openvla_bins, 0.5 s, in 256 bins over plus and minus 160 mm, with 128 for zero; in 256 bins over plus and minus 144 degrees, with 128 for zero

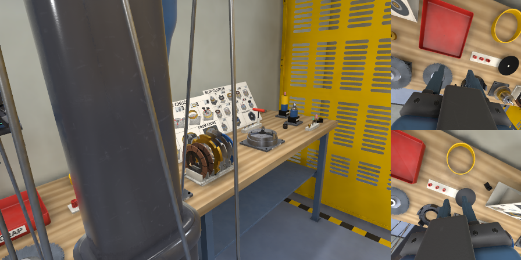R -381 -36 910, -10 89 45, 27 -41 87, 30. L -540 71 708, -1 89 46, 68 -33 65, 54. Base. Camera 533, -7 -94 -33

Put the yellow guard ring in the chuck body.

81 64 197 127 133 129 81 127 55 208 129 121 124 80 128 128 128
